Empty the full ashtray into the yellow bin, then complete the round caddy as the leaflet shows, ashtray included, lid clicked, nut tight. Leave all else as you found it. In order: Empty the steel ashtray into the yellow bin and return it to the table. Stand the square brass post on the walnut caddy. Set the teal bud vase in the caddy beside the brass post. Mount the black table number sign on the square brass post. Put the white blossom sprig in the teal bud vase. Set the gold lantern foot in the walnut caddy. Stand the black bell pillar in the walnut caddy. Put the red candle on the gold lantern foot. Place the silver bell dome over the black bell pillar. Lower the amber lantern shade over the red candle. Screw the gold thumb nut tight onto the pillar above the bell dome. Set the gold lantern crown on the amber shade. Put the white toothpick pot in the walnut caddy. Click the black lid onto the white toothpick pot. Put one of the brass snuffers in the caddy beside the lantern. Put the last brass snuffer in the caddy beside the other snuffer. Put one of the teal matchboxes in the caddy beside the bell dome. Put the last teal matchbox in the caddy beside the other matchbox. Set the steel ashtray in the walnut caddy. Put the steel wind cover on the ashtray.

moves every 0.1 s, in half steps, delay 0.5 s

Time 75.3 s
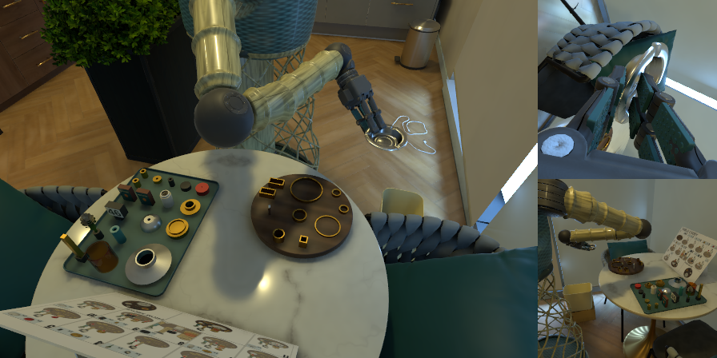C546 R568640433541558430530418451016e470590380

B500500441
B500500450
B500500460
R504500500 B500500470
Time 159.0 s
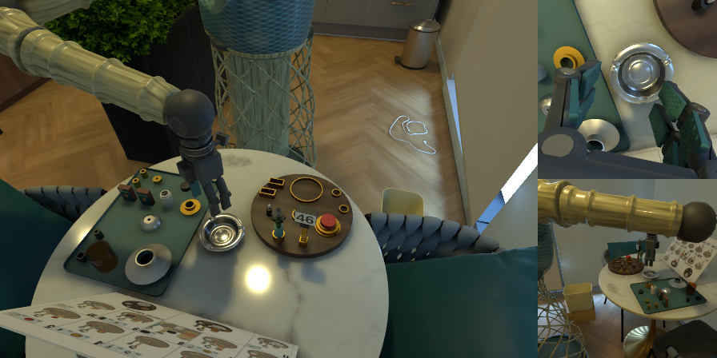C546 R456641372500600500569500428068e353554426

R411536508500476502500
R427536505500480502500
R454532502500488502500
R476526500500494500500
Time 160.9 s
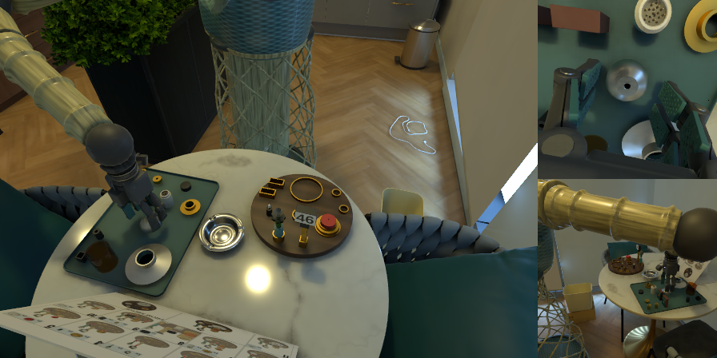C546 R417658374500600500590500457068e334555448

R502516502
hold
R500498500
R500500500498500502480
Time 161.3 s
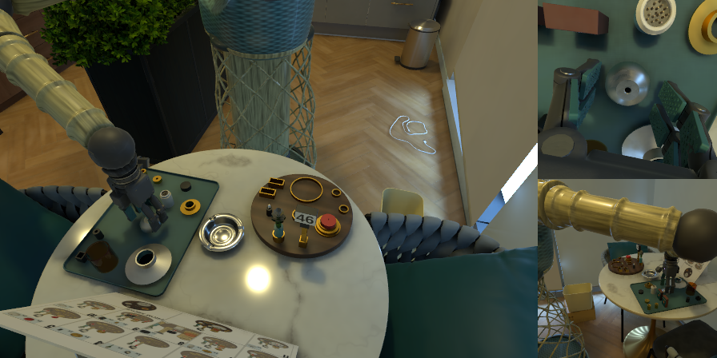C546 R417663374500600501590500457068e335556447

hold
R502498500500500500500
hold
hold
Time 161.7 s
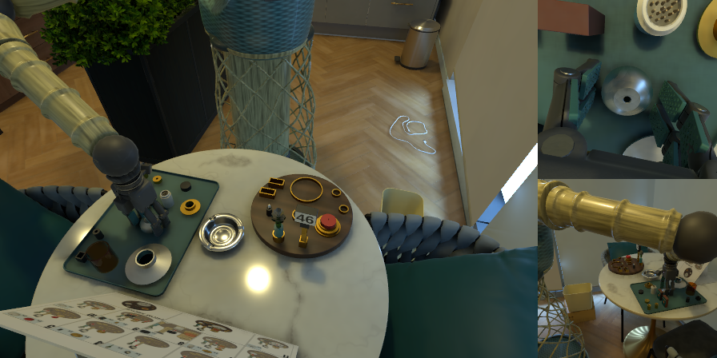C546 R417666375500600501590500457068e335557446

hold
R500498500500500500490
R500486500
R504468500
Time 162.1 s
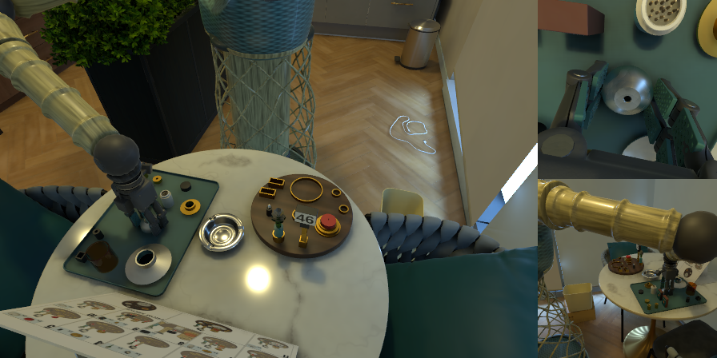C546 R417666374500600500590500457054e335557446

R514446501e493490507
R530434503500498500500e498492502
R556438503500496500500
R582450504500494500500
R598468503502494500500
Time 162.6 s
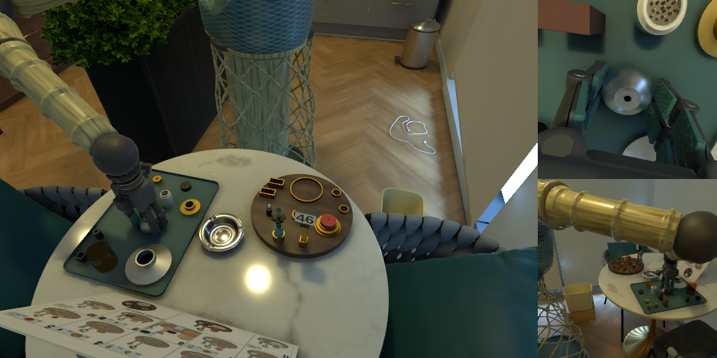C546 R417664374500600500590500457054e335555447

R604486506502494500500
R604494506500494500500e556516439
R602498505500494500500
R606500506500492500500
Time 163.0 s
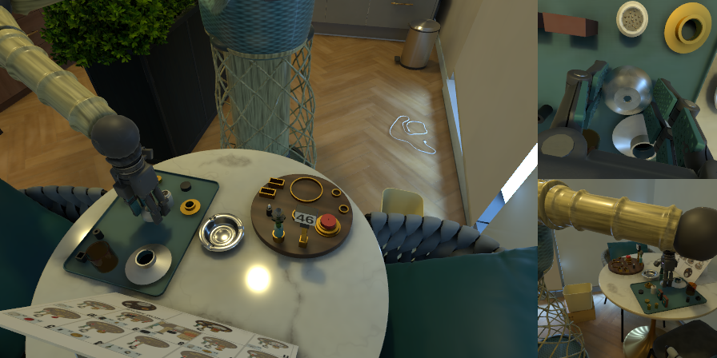C546 R425651375500600499591500459054e337554443

R608500504498492500500
R606500504500494498500e572516442
R604500506500494498500e569518448
R602502507500494500500e577514447
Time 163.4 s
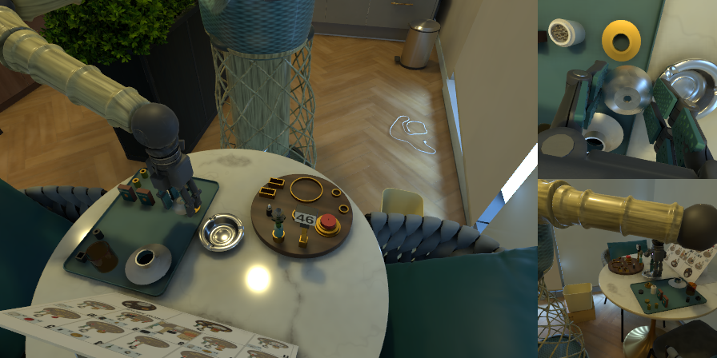C546 R447648376499600500593501463054e349556430

R602504505500494500500e577514451
R592512503500494500500e572518458
R574520503
R546524502498498498500
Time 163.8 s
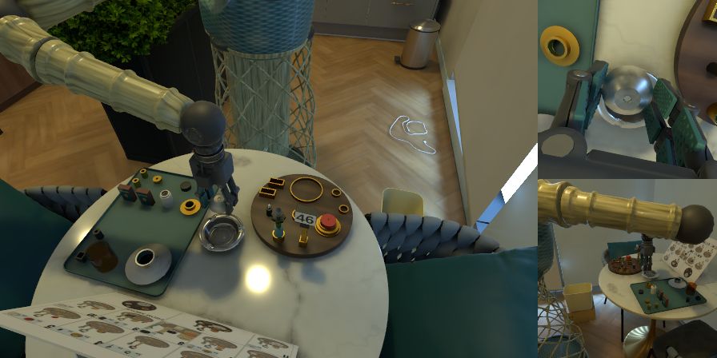C546 R470649376499600501595501468054e365559417

R522524502
R506514503
hold
R500498500
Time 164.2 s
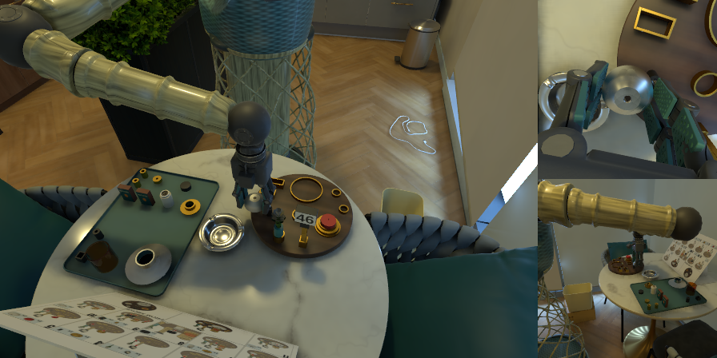C546 R491651377499600501596501472054e381562407

hold
R500500500
R500504502
R500506502500498502500
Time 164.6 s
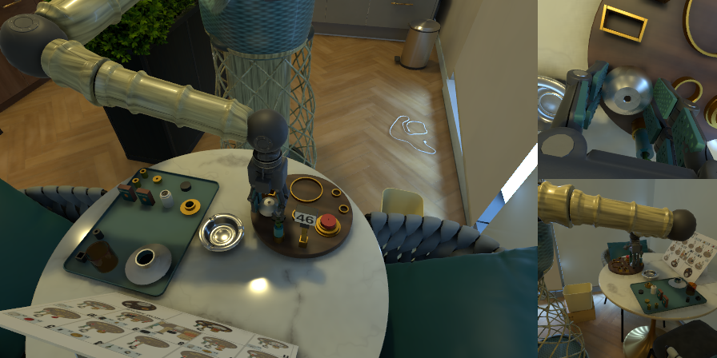C546 R495655378500600500596500473054e383564406

R500506502
R500506500
R500506500
R500504500
R502504502
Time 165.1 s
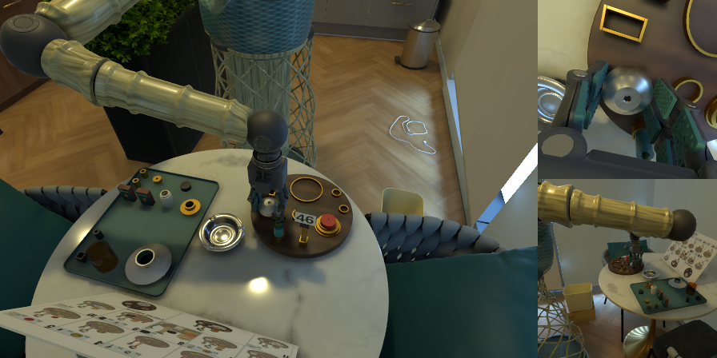C546 R495655378500600500596500473054e384564406

R502504502
hold
R500502500
R500500500
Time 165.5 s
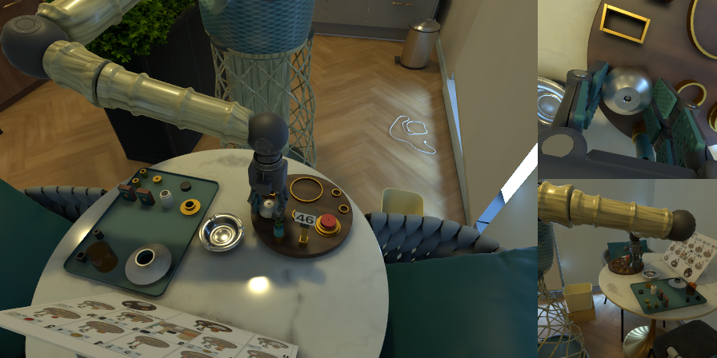C546 R495657378499600500596501473054e384565406

hold
hold
R500502500
R500504500
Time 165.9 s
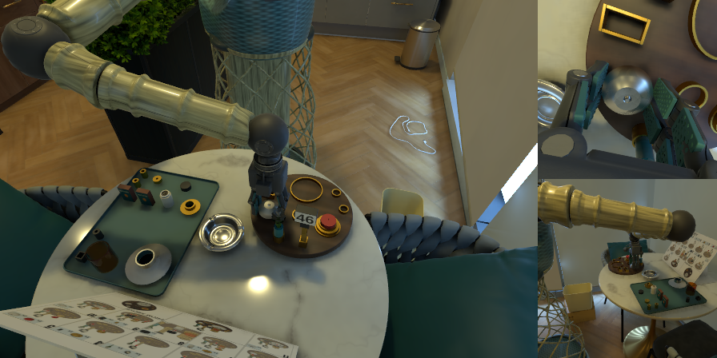C546 R495657378499600500596501473054e384565406

R502508500
R502510500
R500508502
R500504502
hold
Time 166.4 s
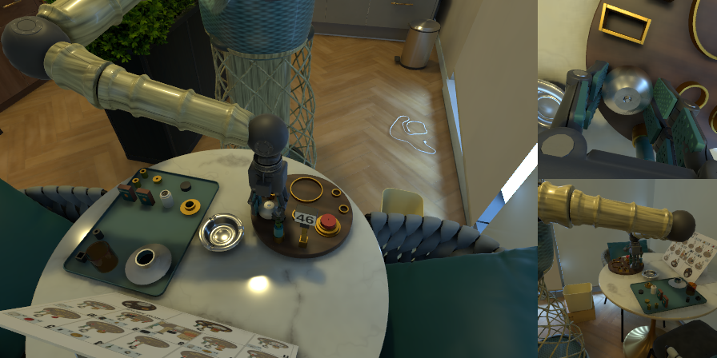C546 R495658378499600500596501473054e384565406

R500502500500500500510
R500502500500500500508
hold
hold
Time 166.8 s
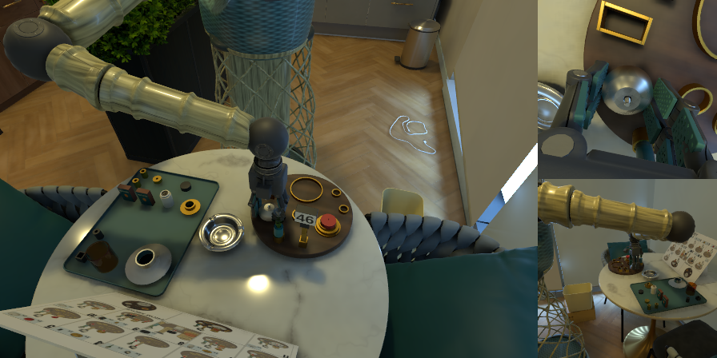C546 R495660378499600500596501473054e385566406

R502496502
R502484502e496498502
R500468500e494492501
R496450498e490478501
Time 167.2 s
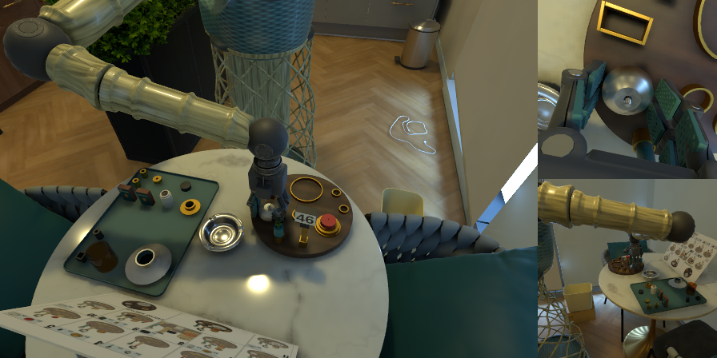C546 R495660378499600500596501473062e384566406

R486442495e482470504
R455454486e462476517
R424474477500500500503
R404490469
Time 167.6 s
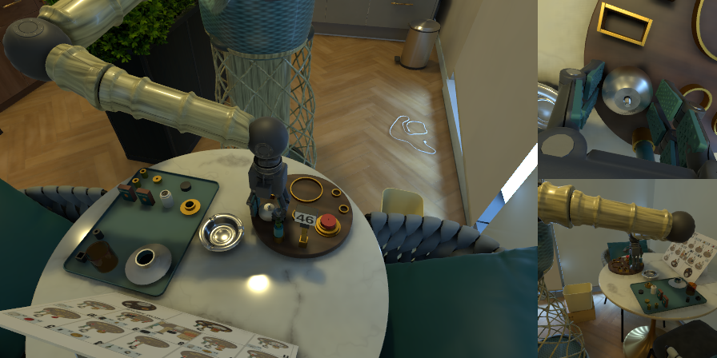C546 R495658378499600500596501473062e384565406

R401498467
R401504467e438494542
R402502469e442496543
R402502471e444492543
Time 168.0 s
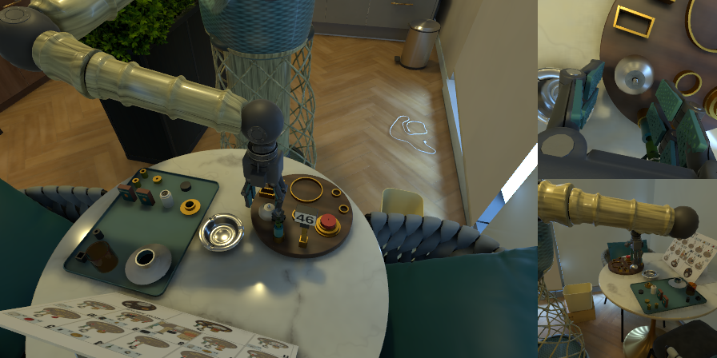C546 R489648376499600499596501473062e375559410

R402502469e448494543
R400504469
R398502469
R404502469
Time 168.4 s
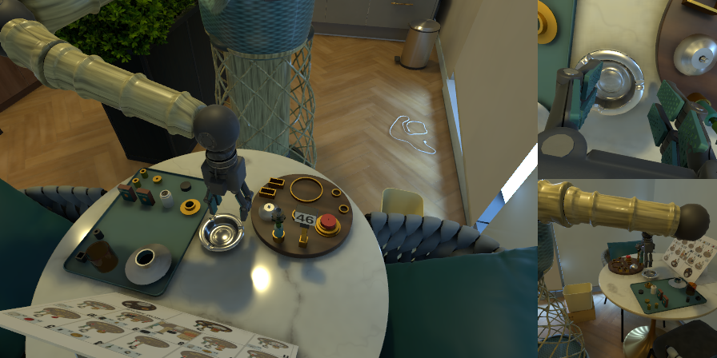C546 R467647369500600500596500473065e361557419

R405502467e465494535
R402502469e467496535
R400502469e469500535
R402500469500500500500
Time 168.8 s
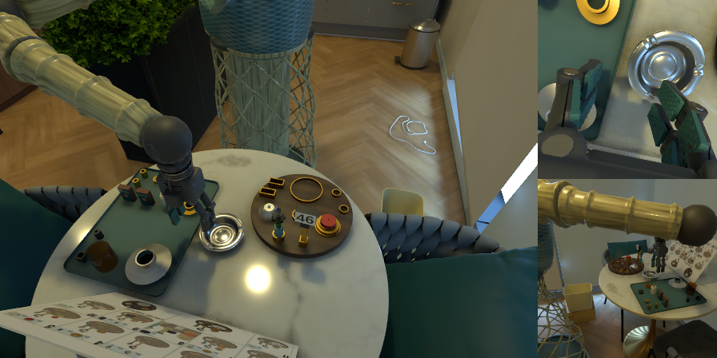C546 R445648362500600500596500473065e350555429

R406502469
R414500470
R428500477
R445500485
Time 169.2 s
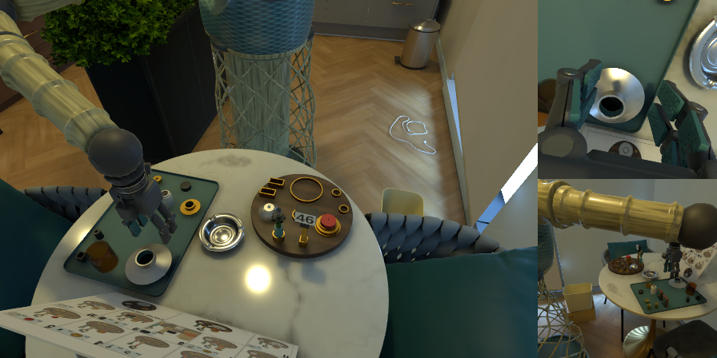C546 R424649355500600500596500473065e342554437

R467500489
R484500495
hold
hold
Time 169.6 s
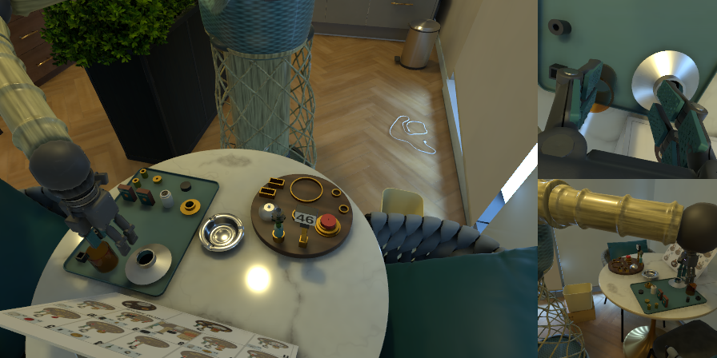C546 R406649349500600500596500473065e339553441

hold
hold
R502508500
R502520500
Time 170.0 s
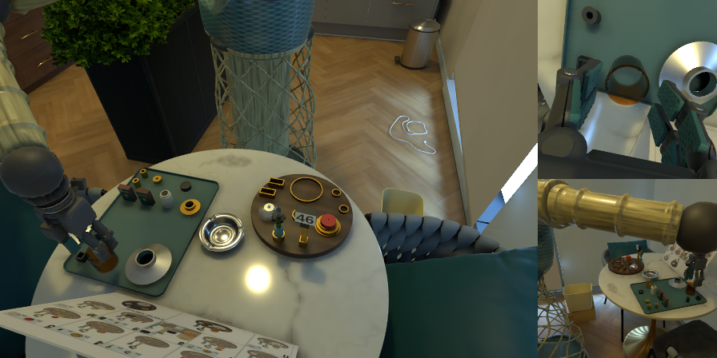C546 R397649346500600500596500473065e337552443

R500532500
R500536500e504516496
R502530500e504514496
R502520500e504512496
R502508502
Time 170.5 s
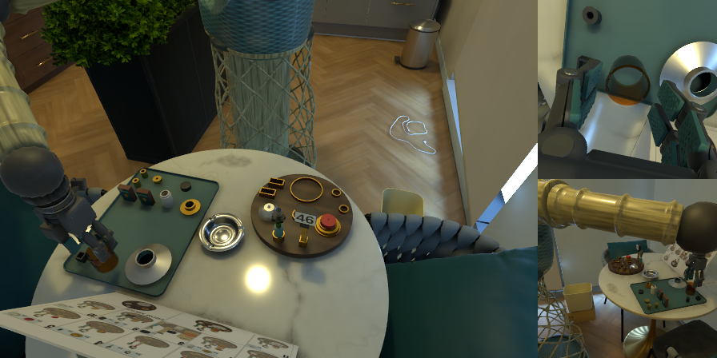C546 R397651346500600500596500473065e338553442

hold
hold
R502498500500500500482
hold
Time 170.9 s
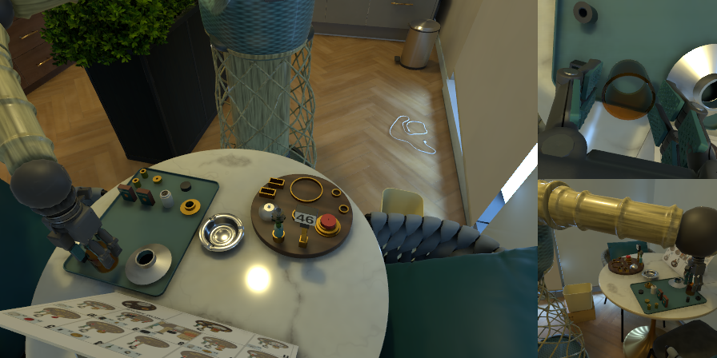C546 R397658346500600500596500473065e339555441

hold
hold
hold
R500500500500500500494
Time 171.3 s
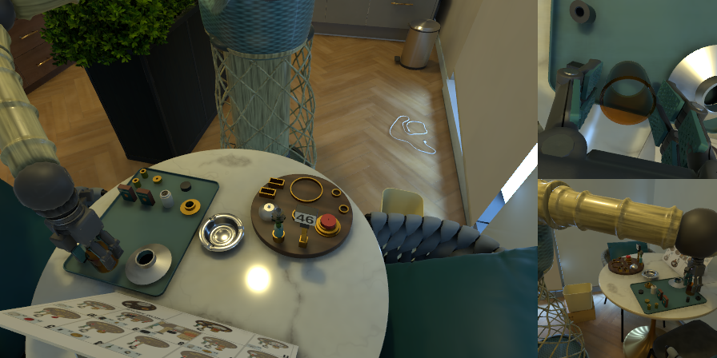C546 R397659346500600500596500473065e339556441

R500496500
R500484500
R502466500
R504442502
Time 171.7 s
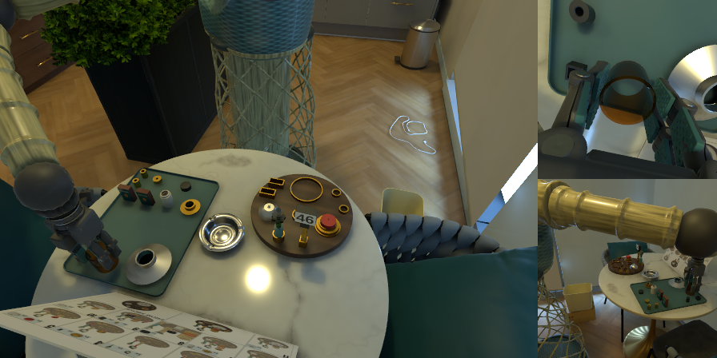C546 R397659346500600500596500473051e339556441

R508424505
R527418511
R552428521
R578454529
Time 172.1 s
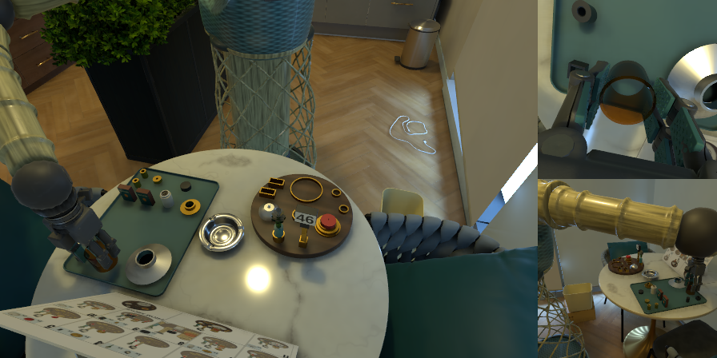C546 R397657346500600500596500473051e339555441

R593480535e516502479
R597496537e518510478
R597500539
R599498539
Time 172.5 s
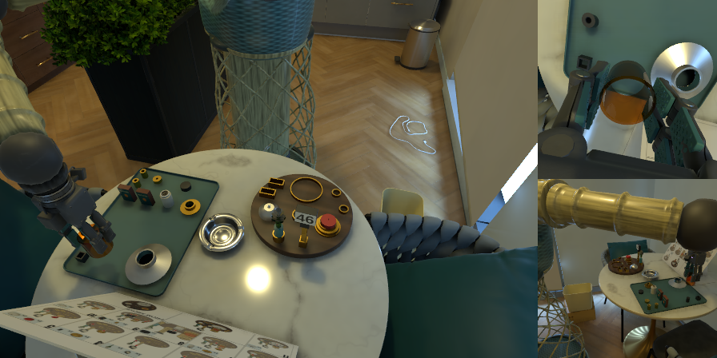C546 R401641348500600499596500473051e336550444

R601498537
R601498537
R601500539e540512460
R599500539e542516460
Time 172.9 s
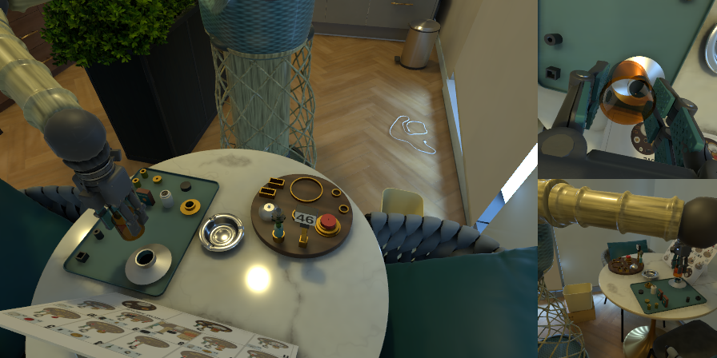C546 R423637356499600500596500473051e341550438

R597500539
R599498537
R601498535
R602500531e563514452
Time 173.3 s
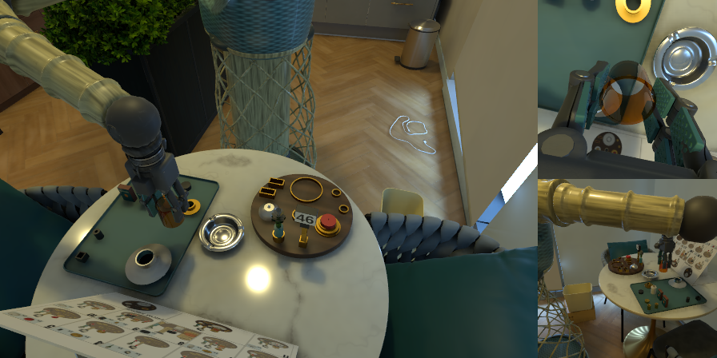C546 R445637364499600500596501473051e348551430

R604500528e569514450
R603500520e575514451
R603498512
R606500504
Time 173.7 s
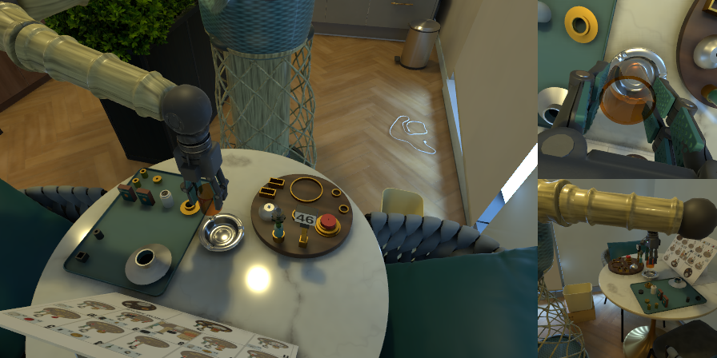C546 R466637372499600500596501473051e359552420

R607500494e591512454
R604498484
R603498477
R599500471
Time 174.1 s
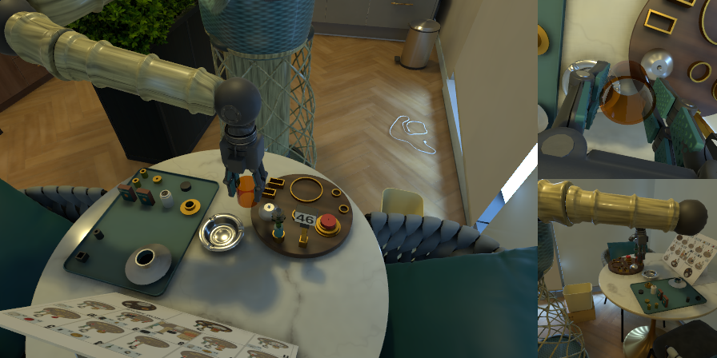C546 R488637377499600500596501473051e375555409

R597502469e593512472
R585510472
R566522478
R541528486
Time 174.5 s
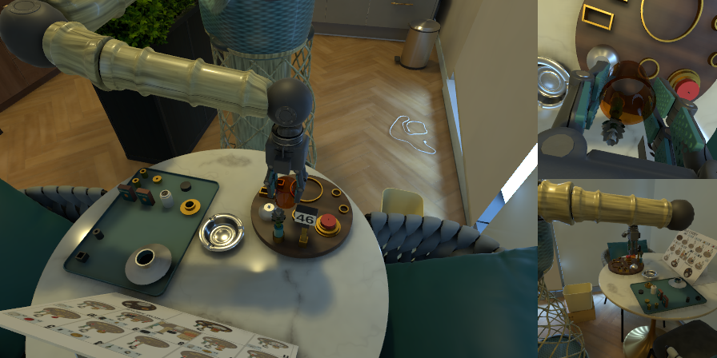C546 R508637374499600501596501473051e391556401

R517526494
R504516498
hold
hold
